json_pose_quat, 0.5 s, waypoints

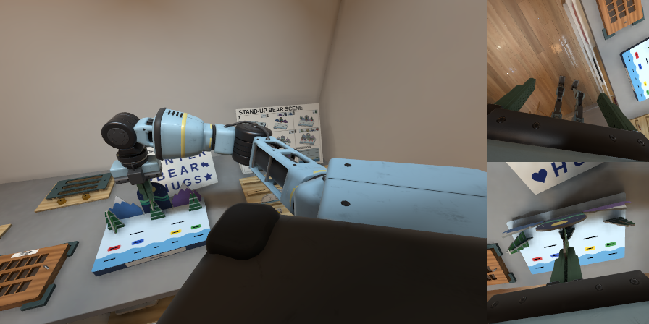R 552 -313 148, 1 1 -100, -71 -70 -1, 2. L 493 125 331, 0 0 -100, 0 -100 0, 110. Base. Head -63 34. Camera 117 -79 539, 37 -74 -56, -89 -45 0
{"right": {"position": [0.552, -0.313, 0.148], "rotation": [0.006, -0.922, 0.386, -0.001], "gripper": 0.002}, "left": {"position": [0.493, 0.125, 0.331], "rotation": [0.001, 1.000, 0.000, 0.001], "gripper": 0.110}, "base": [0.000, 0.000, 0.000], "head": [-1.107, 0.594]}

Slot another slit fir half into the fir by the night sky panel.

{"right": {"position": [0.552, -0.313, 0.135], "gripper": 0.000}, "left": {"position": [0.494, 0.125, 0.331]}}
